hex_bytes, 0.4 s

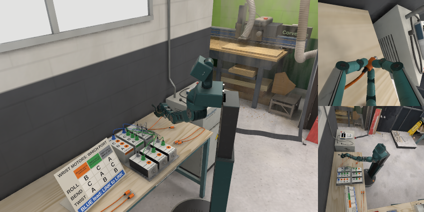R 11 1177 1976, 28 67 68, 94 -33 -6, 15, tips 0 -17 152, 10 6 149, -16 9 152. Base. Camera 1252, -1 48 88, 100 2 0

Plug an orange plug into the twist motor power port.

91888C6E4800800800FEF8007F380782481A8177F480C80B800800800
